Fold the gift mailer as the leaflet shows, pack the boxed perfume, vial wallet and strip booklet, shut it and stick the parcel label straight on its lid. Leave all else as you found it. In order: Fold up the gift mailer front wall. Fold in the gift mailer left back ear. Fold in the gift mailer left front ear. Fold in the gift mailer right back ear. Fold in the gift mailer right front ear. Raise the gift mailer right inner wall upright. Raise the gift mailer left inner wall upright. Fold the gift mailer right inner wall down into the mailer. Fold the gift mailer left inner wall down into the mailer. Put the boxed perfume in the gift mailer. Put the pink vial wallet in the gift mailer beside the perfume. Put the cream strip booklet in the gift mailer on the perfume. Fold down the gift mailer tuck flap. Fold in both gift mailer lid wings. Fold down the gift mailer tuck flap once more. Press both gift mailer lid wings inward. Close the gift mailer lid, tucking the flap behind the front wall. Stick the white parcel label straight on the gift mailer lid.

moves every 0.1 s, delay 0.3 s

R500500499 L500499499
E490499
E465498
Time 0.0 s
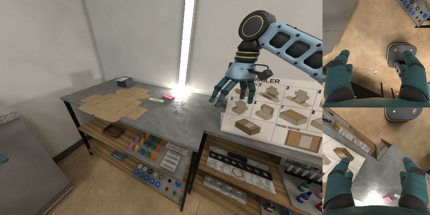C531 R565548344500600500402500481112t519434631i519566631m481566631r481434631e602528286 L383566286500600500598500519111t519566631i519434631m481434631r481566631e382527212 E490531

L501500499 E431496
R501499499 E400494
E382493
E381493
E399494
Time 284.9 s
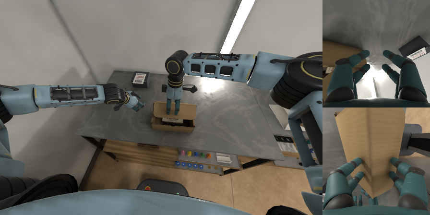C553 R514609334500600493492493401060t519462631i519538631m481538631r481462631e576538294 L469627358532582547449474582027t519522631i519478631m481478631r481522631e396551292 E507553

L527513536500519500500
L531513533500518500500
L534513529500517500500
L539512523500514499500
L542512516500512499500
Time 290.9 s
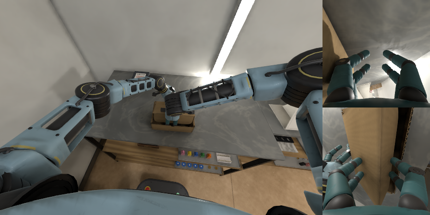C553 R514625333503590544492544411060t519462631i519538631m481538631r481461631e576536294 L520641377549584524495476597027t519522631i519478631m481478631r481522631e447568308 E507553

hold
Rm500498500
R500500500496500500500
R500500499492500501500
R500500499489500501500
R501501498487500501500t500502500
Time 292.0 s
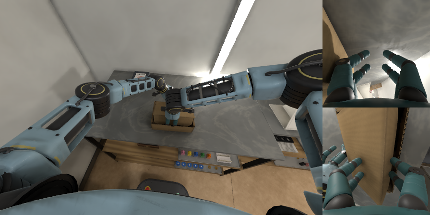C553 R514625332503595532492532406060t518461631i519538631m481538631r481462631e577537294 L520641377549584524495476597027t519522631i519478631m481478631r481522631e447568308 E507553

R500503499486500501500r500502501
R500504499486500501500
R500505499486500502500i500498499m500499500
R500505500486500502500t501501500i500500499
R500506500486500502500t500499501i500501500m500501500e493513503
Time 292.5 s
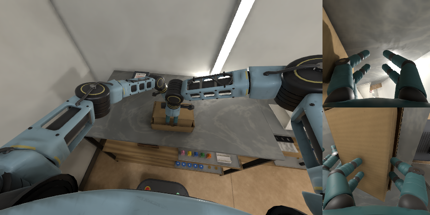C553 R514626332501599515492515401059t518462630i519538631m481537631r481462631e577541294 L520641377549584524495476597027t519522631i519478631m481478631r481522631e447568308 E507553

R500507500486500501500
R500507501487500501500
R500506500490500501500
Rr500499500
hold
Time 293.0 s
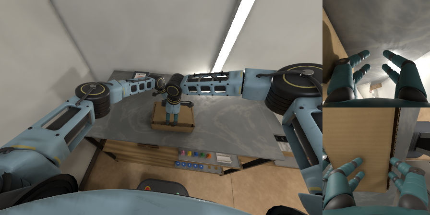C553 R514628331499600497492497400060t518462631i519538631m481538631r481464631e575546295 L520642377549584524495476597027t519522631i519478631m481478631r481522631e447569308 E507553

Rr500498500
Rr500498500
Rr500497499
hold
R500498499
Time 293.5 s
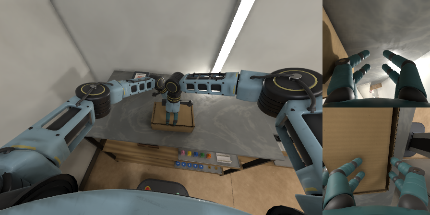C553 R514629332499600491492491401060t518462631i519538631m481538631r481464631e574548296 L520642377549584524495476597027t519522631i519478631m481478631r481522631e447569308 E507553

R500494500t500499500r500499500
R502488500
R504483501r500501501
R504484500r500501500
R502490499
hold
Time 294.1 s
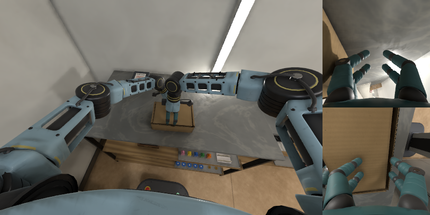C553 R514628332499599490492490401060t518462631i519538631m481538631r481461631e574547295 L520642376549584523495476597027t519522631i519478631m481478631r481522631e447569307 E507553

hold
hold
R506496500t500506500i500494500m500494500r500506500 L490491505501500500500
R512492501t500512500i500488500m500488500r500512500 L480483511502500501500
R517490503t500512500i500488500m500488500r500512500 L470478514505499502500
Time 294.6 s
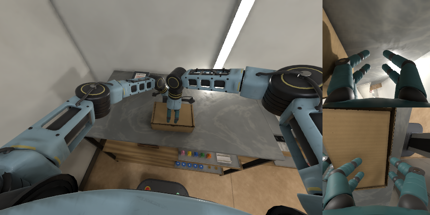C553 R515624332498599490492490401060t518462631i519538631m481538631r481462631e575546295 L520642376549584523495476597027t519522631i519478631m481478631r481522631e447569307 E507553

R519489503t500512500i500488500m500488500r500512500 L464478512509498503500e468479504
R519489503t500512500i500488500m500488500r500512500 L460480510512497504500
R520490503t500511500i500488500m500489500r500511500 L457482508514497505500
R520491504t500506498i500490497m500491498r500509498 L456485506515497506500
R521491505t500503500i500496500m500497500r500504500 L455486504516497506500
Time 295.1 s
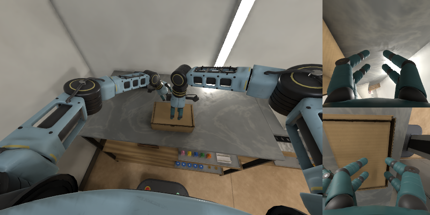C553 R521621333498599490492490401026t518480631i519522631m481521631r481479631e580544294 L508635382545583533494466594027t519522631i519478631m481478631r481522631e438563309 E507553

R521492505t500507498i500491497m500491497r500509497 L455487502517496507500e467474495
R521494505t500513496i500482493m500483493r500518493e509496496 L454488501518496507500
R521495506t500502500i500497500m500497500r500503500 L455491500518496507500
R521495507t500495502i500506503m500505503r500494503 L455493501518496507500
R520496508 L457495501519496507500
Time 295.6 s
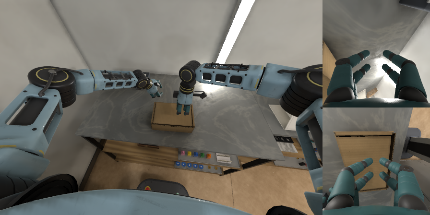C553 R528618335498599490492490401003t518490629i519509629m481510628r481491628e585543292 L492630384537578551493448585027t519522631i519478631m481478631r481522631e423553307 E507553

R520497509499500499500r500494502 L459496503520496507500
R521498509 L461499504520496508500
R521498508i500501500 L463501505521496508500
R521499508 L465504505521496508500
R521499508500500500500 L467507505521496508500
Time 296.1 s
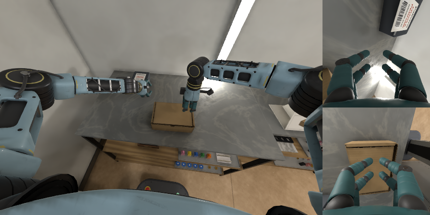C553 R536617339499599489492489401013t518485631i519515631m481514631r481485631e588542291 L475628386527566570495428569027t519522631i519478631m481478631r481522631e410555302 E507553

R521499508 L468509506521496507500
R521499508 L470511509520496507500
R521499508 L475513516519496507500
R520499507500500500500 L481515523517496506500
R515499505 L489512519
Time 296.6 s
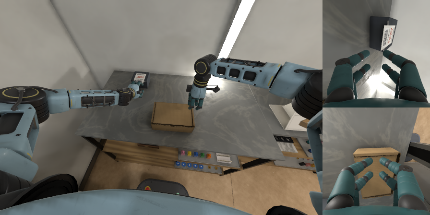C553 R545617343499599489492488401014t518485631i519515631m481515631r481485631e591543289 L461631389516545588501411546027t519522631i519478631m481478631r481522631e404565296 E507553

Re499499500 L495507512507498503500
hold
hold
hold
hold
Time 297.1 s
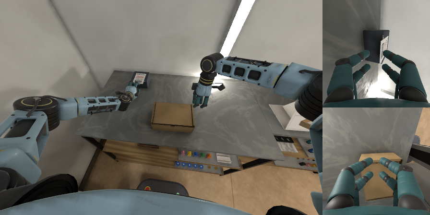C553 R549616345499599488492488401014t518485631i519515631m481515631r481485631e592543289 L457634395511535593504406535027t519522631i519478631m481478631r481522631e407572296 E507553

hold
hold
hold
L500500500
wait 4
L501499506
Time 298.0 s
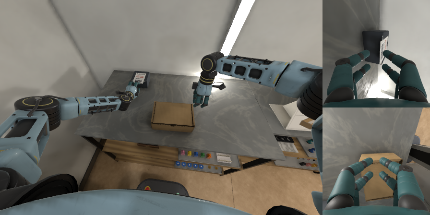C553 R549616345499599488492488401014t518485631i519515631m481515631r481485631e592542289 L457633395511534593504406534027t519522631i519478631m481478631r481522631e408572296 E507553

L502499512
L503500518
L505500520
L504500521
L504500519500499500500
L503500513e518501507
